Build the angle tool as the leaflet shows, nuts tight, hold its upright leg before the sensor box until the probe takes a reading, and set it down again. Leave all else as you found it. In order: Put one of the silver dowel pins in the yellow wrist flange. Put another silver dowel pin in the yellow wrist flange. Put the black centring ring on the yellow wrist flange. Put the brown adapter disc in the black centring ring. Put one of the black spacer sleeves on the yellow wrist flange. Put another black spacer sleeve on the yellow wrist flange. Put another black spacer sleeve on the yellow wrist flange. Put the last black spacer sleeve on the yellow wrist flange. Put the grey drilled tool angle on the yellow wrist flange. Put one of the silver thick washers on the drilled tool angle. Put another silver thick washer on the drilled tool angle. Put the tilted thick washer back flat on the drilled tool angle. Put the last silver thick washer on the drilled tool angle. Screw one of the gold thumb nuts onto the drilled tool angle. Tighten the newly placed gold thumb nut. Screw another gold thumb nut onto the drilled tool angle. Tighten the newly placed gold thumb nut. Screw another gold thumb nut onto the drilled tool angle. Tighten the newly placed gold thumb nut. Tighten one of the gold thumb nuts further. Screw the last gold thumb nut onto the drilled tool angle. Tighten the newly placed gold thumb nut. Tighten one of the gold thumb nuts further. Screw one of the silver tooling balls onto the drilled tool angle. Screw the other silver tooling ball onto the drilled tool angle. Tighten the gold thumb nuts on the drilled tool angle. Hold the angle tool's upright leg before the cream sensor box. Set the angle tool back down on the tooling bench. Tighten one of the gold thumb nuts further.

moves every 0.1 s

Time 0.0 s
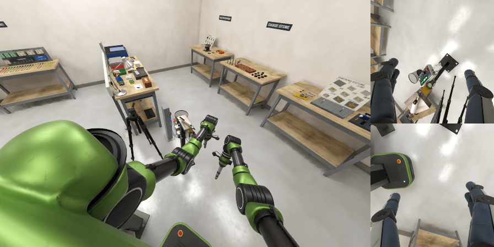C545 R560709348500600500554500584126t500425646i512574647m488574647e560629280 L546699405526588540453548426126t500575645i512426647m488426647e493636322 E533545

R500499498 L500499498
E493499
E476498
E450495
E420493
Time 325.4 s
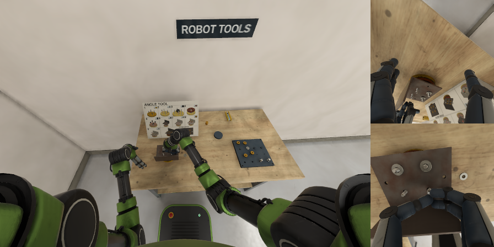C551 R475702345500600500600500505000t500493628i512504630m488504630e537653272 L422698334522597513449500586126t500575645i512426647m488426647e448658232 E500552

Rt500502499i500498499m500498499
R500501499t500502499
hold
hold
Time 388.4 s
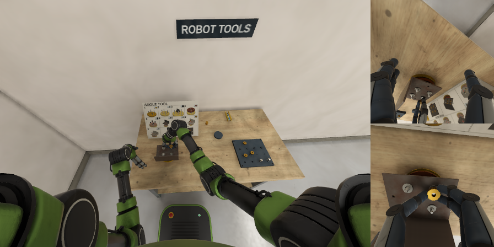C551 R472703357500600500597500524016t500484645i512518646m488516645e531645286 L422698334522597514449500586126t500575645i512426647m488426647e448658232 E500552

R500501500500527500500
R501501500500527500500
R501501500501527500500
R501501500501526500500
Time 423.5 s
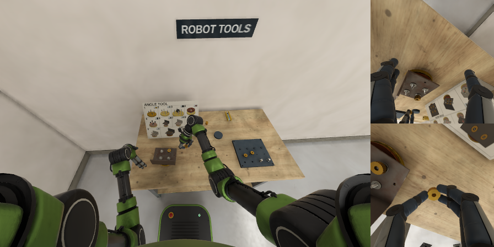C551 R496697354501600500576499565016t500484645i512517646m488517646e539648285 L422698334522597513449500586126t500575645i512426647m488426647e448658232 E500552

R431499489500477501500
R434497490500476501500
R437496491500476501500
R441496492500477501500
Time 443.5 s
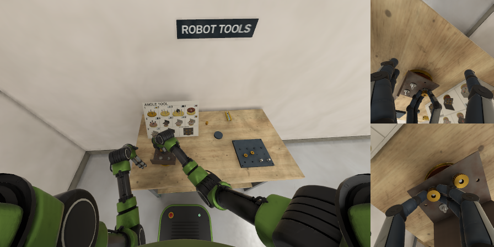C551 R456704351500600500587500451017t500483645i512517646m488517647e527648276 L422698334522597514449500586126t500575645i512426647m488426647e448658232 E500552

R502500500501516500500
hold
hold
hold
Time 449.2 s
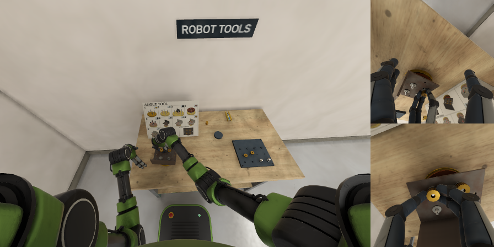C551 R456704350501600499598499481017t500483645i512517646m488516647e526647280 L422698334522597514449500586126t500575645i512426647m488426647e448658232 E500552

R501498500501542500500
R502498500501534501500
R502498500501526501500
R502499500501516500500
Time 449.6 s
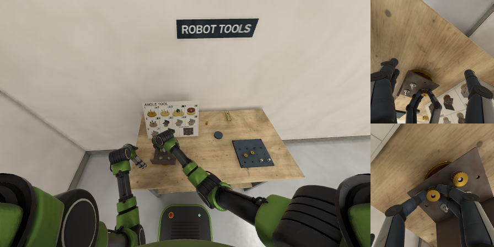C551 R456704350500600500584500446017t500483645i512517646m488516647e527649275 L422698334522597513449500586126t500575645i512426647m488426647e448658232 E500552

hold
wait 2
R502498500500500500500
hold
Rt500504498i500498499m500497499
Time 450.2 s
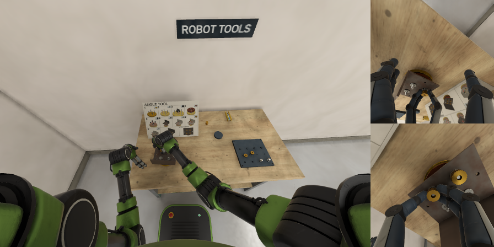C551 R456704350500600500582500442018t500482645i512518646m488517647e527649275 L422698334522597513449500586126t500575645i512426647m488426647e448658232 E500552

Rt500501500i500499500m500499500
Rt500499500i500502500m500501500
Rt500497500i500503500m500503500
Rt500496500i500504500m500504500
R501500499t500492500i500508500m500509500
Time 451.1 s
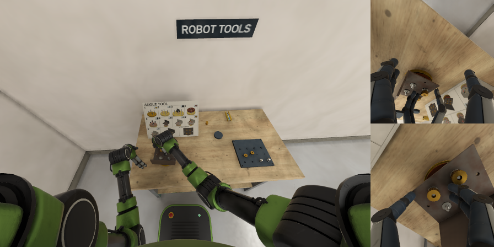C551 R456704351500600500582500442075t500453646i512544647m488546647e527649275 L422698334522597514449500586126t500575645i512426647m488426647e448658232 E500552

Rt500473500i500535498m500525500
Rt500477500i500537494m500524500
Rt500485499i500520497m500516499
Ri500503500
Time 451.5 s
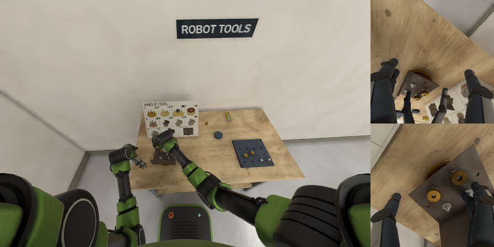C551 R456704351500600500582500442126t500427646i512581644m488567649e527649275 L422698334522597513449500586126t500575645i512426647m488426647e448658232 E500552

Ri500493503m500509498
Rm500510497
R502497498m500511496
R502492497m500512495
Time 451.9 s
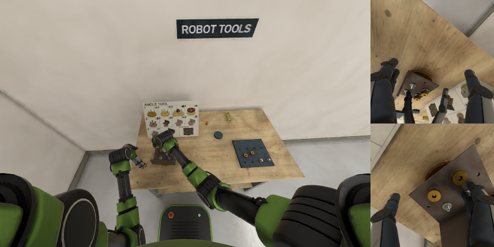C551 R456704351500600500582500442126t500425645i512575646m488568649e527649275 L422698334522597513449500586126t500575645i512426647m488426647e448658232 E500552

R503487496500499500500m500513494
R506483496500497500500m500514494
R513485493500494499500m500515494
R521489491500490499500m500511495
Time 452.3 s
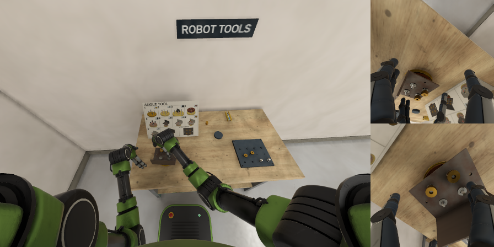C551 R457699350500600500583500444126t500425645i512574646m488579645e528649274 L422698334522597513449500586126t500575645i512426647m488426647e448658232 E500552

R526494489500487500500m500497501
R528498487499486500500m500493503
R527500487499487500500
R524502488500490500500
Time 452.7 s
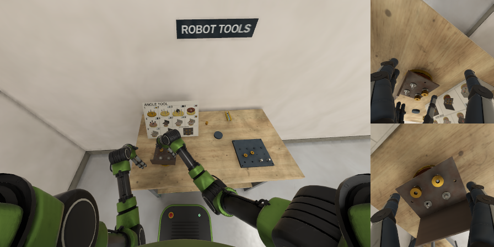C551 R466698346500600500591500458126t500425645i512574646m488575646e533652271 L422698334522597513449500586126t500575645i512426647m488426647e448658232 E500552

R520503490500493500500
R515504492
R510503495m500499500
hold
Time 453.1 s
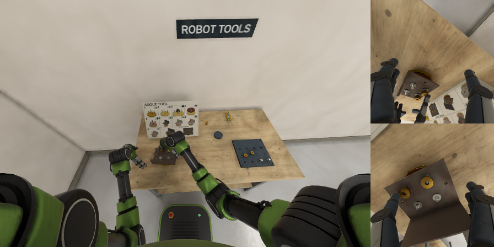C551 R470700344500600500593500462126t500425645i512574646m488574646e537654268 L422698334522597514449500586126t500575645i512426647m488426647e448658232 E500552

hold
hold
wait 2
R502501501500495500500
R504503504500491500500
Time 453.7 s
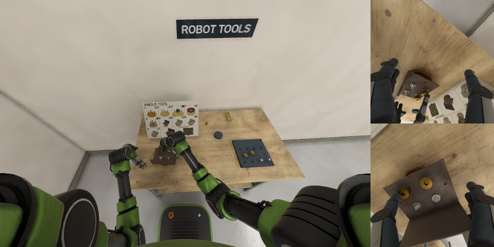C551 R471700344500600500593500464126t500425645i512574646m488574646e537654268 L422698334522597514449500586126t500575645i512426647m488426647e448658232 E500552

R505504507500487500500
R505505508500487500500
R504504508500490500500
R504503507
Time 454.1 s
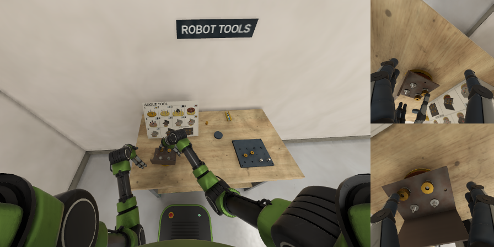C551 R471701347499600500597501477126t500424645i512574646m488574646e536653270 L422698335522597514449500586126t500575645i512426647m488426647e448658232 E500552

R507502506t500501501
R510502506
R513502505t500503501
R514501502t500504502
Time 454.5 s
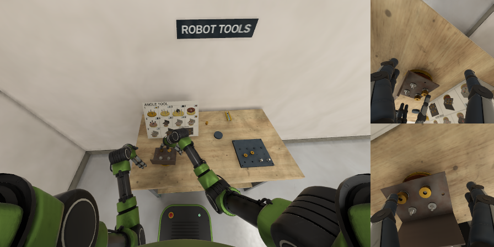C551 R474701349499600500598501478126t500422644i512574646m488574646e537653272 L422698335522597513449500586126t500575645i512426647m488426647e448658232 E500552

R514501498t500505502
R513500494t500506503
R511500490
R508500487t500506503
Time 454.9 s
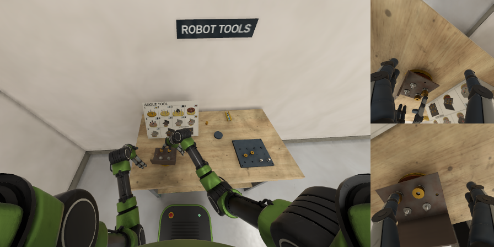C551 R477701348499600501597501478126t500424645i512574646m488574646e539654270 L422698334522597513449500586126t500575645i512426647m488426647e448658232 E500552

R503501486t500506502
R499501485
R494502486
R491502488
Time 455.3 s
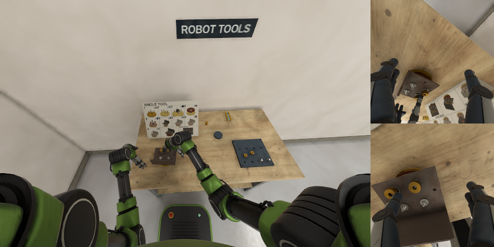C551 R477701344499600501597501477126t500429647i512574646m488574646e540655267 L422698334522597514449500586126t500575645i512426647m488426647e448658232 E500552

R488502491t500499500
R487502495t500498499
R487502500t500496499
R488502505t500496498
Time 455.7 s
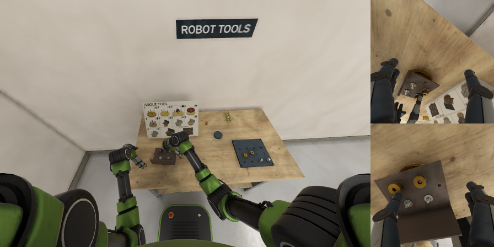C551 R473701343499600500597501478126t500429647i512574646m488574646e539655267 L422698335522597514449500586126t500575645i512426647m488426647e448658232 E500552

R490502508t500495498
R493502511t500495498
R498502511
R502502511
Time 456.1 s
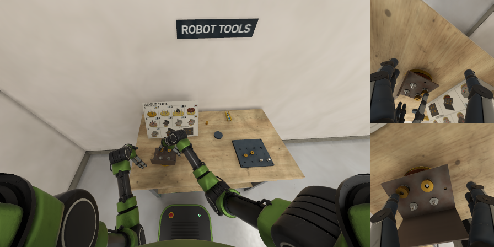C551 R471701346499600500598501478126t500424645i512574646m488574646e537653270 L422698335522597513449500586126t500575645i512426647m488426647e448658232 E500552

R506502510
R510501508
R513501505t500502501
R514501501t500504502
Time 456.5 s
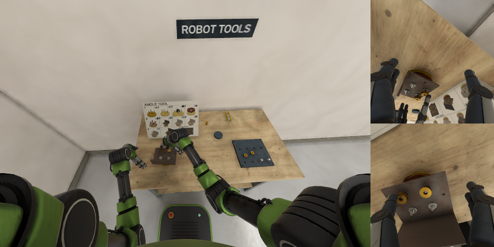C551 R474701349499600500598501478126t500421644i512574646m488574646e537653272 L422698334522597514449500586126t500575645i512426647m488426647e448658232 E500552

R514501497t500505502
R513500493t500506503
R511501489t500506503
R507501487t500506503
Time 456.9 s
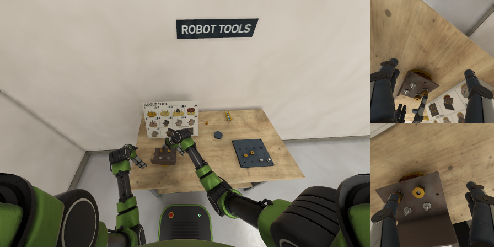C551 R477701347499600501597501478126t500423645i512574646m488574646e539654269 L422698334522597514449500586126t500575645i512426647m488426647e448658232 E500552

R503502486
R499502486t500505502
R495502487t500505502
R492502489t500505502
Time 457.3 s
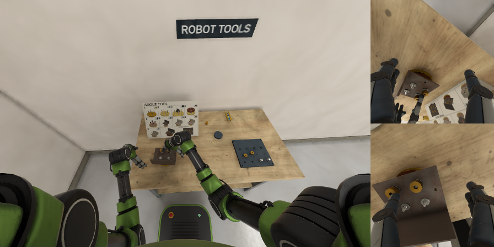C551 R476701344499600501597501477126t500425646i512574646m488574646e540655267 L422698334522597513449500586126t500575645i512426647m488426647e448658232 E500552

R490502492
R489502495t500504501
R489502500
R490503503t500501500
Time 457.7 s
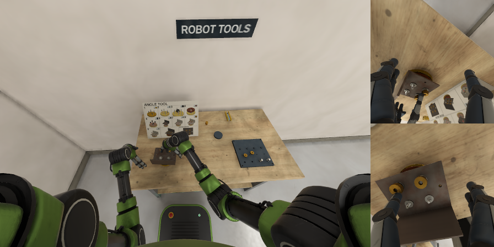C551 R473701343499600501597501477126t500429647i512574646m488574646e539654267 L422698335522597514449500586126t500575645i512426647m488426647e448658232 E500552

R492503507
R495503509t500498499
R498502511t500497499
R501502512t500497499
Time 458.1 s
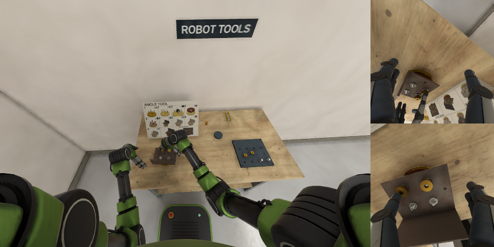C551 R471701346499600500598501478126t500427646i512574646m488574646e537653270 L422698335522597514449500586126t500575645i512426647m488426647e448658232 E500552

R505502511t500497499
R509502508
R512502504
R513501501
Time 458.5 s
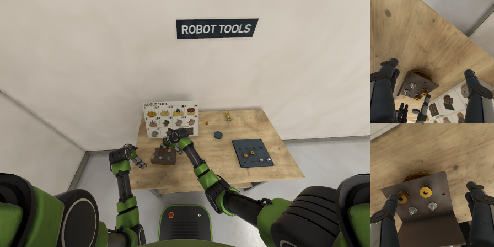C551 R474701349499600500598501478126t500422644i512574646m488574646e537653271 L422698334522597513449500586126t500575645i512426647m488426647e448658232 E500552

R513501497
R512502493t500504502
R510502490
R508502488t500505502
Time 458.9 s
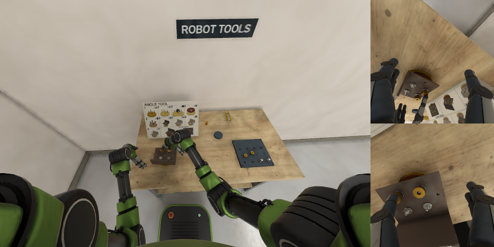C551 R477701347499600501597501478126t500422644i512574646m488574646e539654269 L422698334522597513449500586126t500575645i512426647m488426647e448658232 E500552

R504501488t500506503
R501502490t500506503
Rt500506503
R500502495
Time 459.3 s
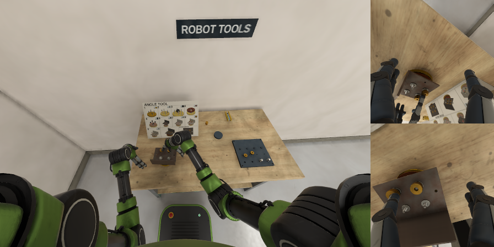C551 R477701345499600501597501477126t500424645i512574646m488574646e540654267 L422698334522597514449500586126t500575645i512426647m488426647e448658232 E500552

Rt500505502
Rt500505502
hold
Rt500505502
R501502496
R502502495t500505502
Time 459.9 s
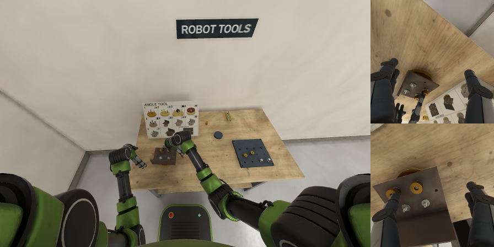C551 R477701345499600501597501477126t500425646i512574646m488574646e540655267 L422698334522597514449500586126t500575645i512426647m488426647e448658232 E500552

R500501492
R496501490
R492502490
R488502493
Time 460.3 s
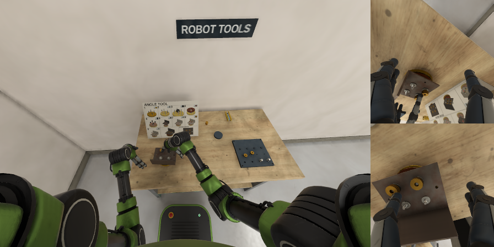C551 R475701343499600501597501477126t500428647i512574646m488574646e540655266 L422698334522597514449500586126t500575645i512426647m488426647e448658232 E500552

R486503498
R486503503t500500499
R489503508t500498499
R493503512t500496498
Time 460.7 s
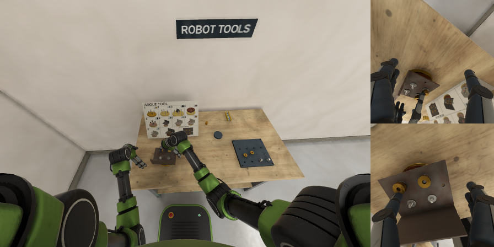C551 R471701344499600501598501478126t500429647i512574646m488574646e538654268 L422698335522597514449500586126t500575645i512426647m488426647e448658232 E500552

R498503514t500496498
R504502515t500497499
R508502513t500498500
R512502510
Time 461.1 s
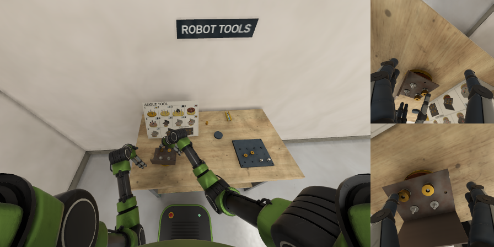C551 R472701348499600500598501478126t500422644i512574646m488574646e536653271 L422698335522597513449500586126t500575645i512426647m488426647e448658232 E500552

R515501506
R516501501t500503501
R516501496t500505502
R514501491
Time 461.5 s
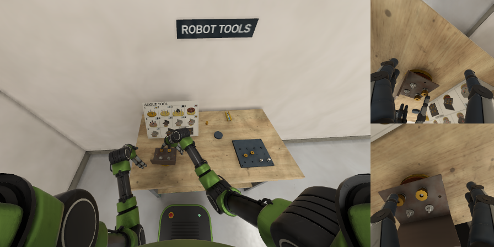C551 R476701349499600500597501478126t500422644i512574646m488574646e538653271 L422698334522597513449500586126t500575645i512426647m488426647e448658232 E500552

R510500487t500506502
R506500484t500506502
R502500484t500505502
R497500484t500503502
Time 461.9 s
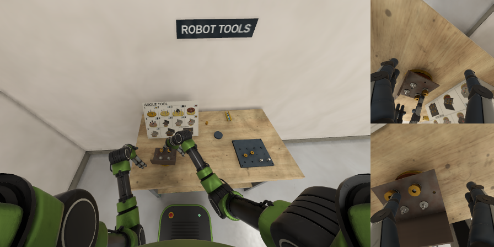C551 R478701345499600501597501477126t500427646i512574646m488574646e540654268 L422698334522597514449500586126t500575645i512426647m488426647e448658232 E500552

R492500486
R489501489
R487501493t500499499
R485502498t500497499
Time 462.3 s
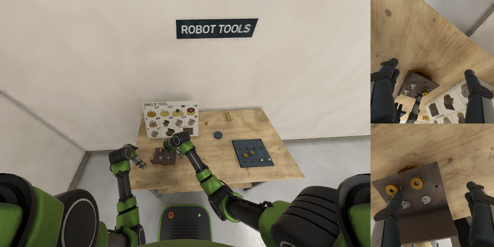C551 R475701343499600501597501477126t500430647i512574646m488574646e539655266 L422698335522597514449500586126t500575645i512426647m488426647e448658232 E500552

R485501503t500496498
R486501508t500495498
R490501512t500495498
R495502514t500496498
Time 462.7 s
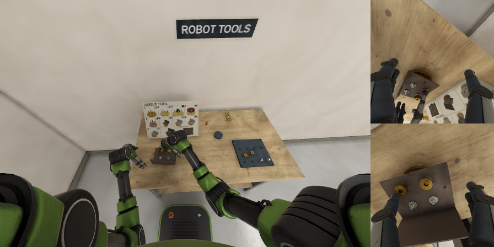C551 R471701345500600500597500478126t500425645i512574646m488574646e537653269 L422698335522597513449500586126t500575645i512426647m488426647e448658232 E500552

R500501514
R506501513
R510500510
R514500507t500501501
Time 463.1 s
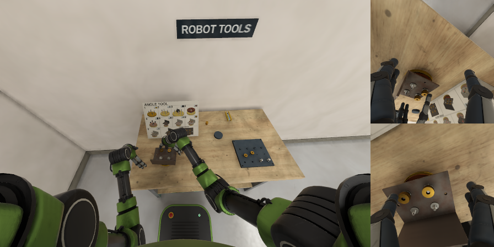C551 R472701349500600500597500478126t500422644i512574646m488574646e536652272 L422698334522597513449500586126t500575645i512426647m488426647e448658232 E500552

R515500502t500502502
R515500497t500503502
R514499492t500504502
R512500488t500505502
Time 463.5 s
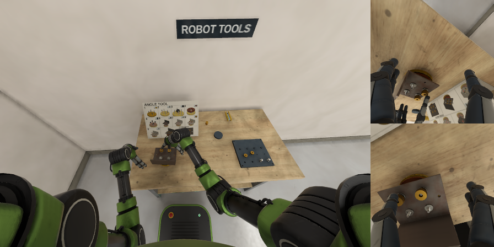C551 R477701349500600500597500477126t500422645i512574646m488574646e538653271 L422698334522597513449500586126t500575645i512426647m488426647e448658232 E500552

R509500484t500506502
R504500483
R499501482
R494501484
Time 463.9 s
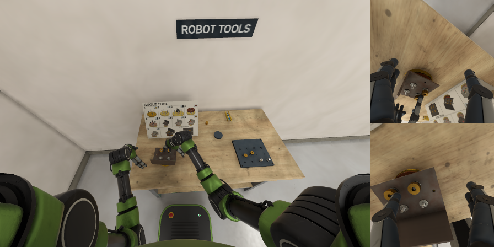C551 R478701344500600500597501477126t500427646i512574646m488574646e540655267 L422698334522597514449500586126t500575645i512426647m488426647e448658232 E500552

R489501487
R486501492
R485501497t500499500
R485501503
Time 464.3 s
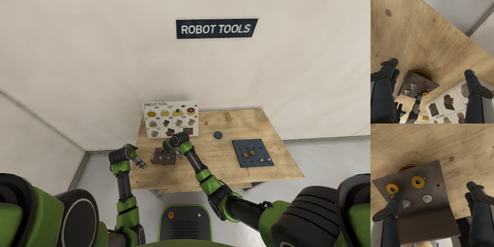C551 R474701342499600500597501477126t500428647i512574646m488574646e539655266 L422698335522597514449500586126t500575645i512426647m488426647e448658232 E500552

R487501507t500497499
R490501511t500496498
R495501512
R500501510t500497499
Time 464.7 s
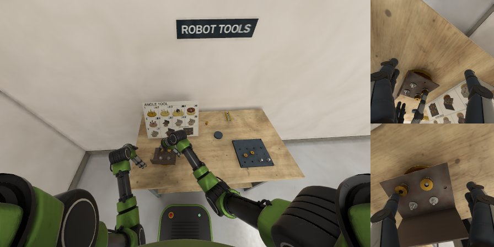C551 R471701345499600500597501478126t500424645i512574646m488574646e537653270 L422698335522597513449500586126t500575645i512426647m488426647e448658232 E500552

R503500507t500499500
hold
hold
Rt500502501
Rt500503501
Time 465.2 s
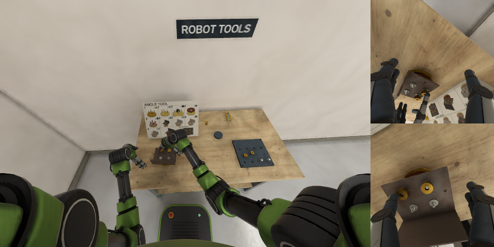C551 R472701347500600500597500478126t500423645i512574646m488574646e536653271 L422698334522597514449500586126t500575645i512426647m488426647e448658232 E500552

Rt500504501
hold
R502500502t500504502
R503500504
R506500507
R509501508t500504502
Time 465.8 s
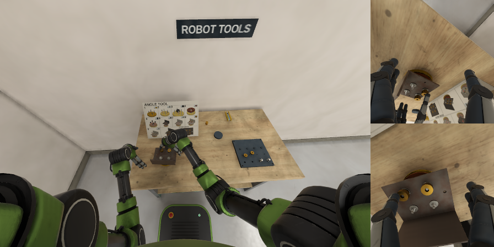C551 R472701348500600500597500478126t500424645i512574646m488574646e536653271 L422698335522597514449500586126t500575645i512426647m488426647e448658232 E500552

R513501506
R515501501
R515501495
R514500490
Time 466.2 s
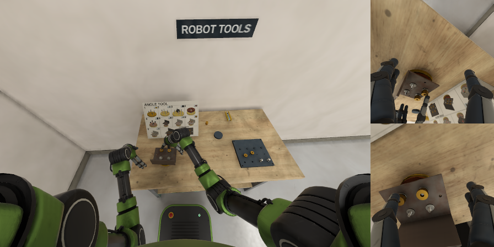C551 R476701349499600500597501477126t500424646i512574646m488574646e538653271 L422698334522597513449500586126t500575645i512426647m488426647e448658232 E500552

R510500486
R506500484
R500500484
R494500485t500501500
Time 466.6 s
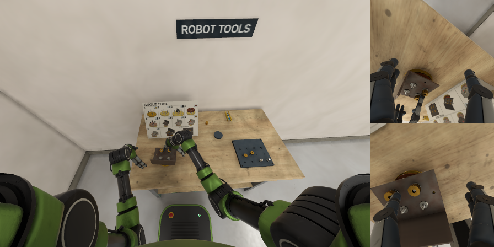C551 R478701345500600500597500477126t500427647i512574646m488574646e540655267 L422698334522597514449500586126t500575645i512426647m488426647e448658232 E500552

R489500488
R486501491t500500499
R485501496t500498499
R484500500
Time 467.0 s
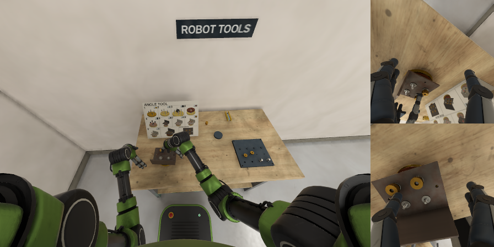C551 R475701343499600500597501477126t500429647i512574646m488574646e539655266 L422698335522597514449500586126t500575645i512426647m488426647e448658232 E500552

R486500506t500496498
R489501511t500495498
R494501514
R499501514t500497499
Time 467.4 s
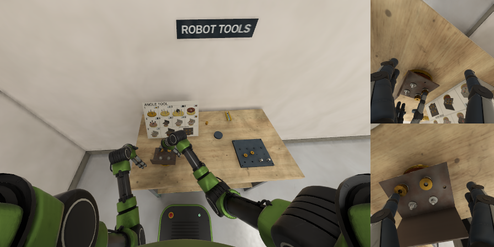C551 R471701345500600500597500478126t500424645i512574646m488574646e537653270 L422698335522597513449500586126t500575645i512426647m488426647e448658232 E500552

R505500513t500499500
R510500511
R514499507t500502501
R516499503
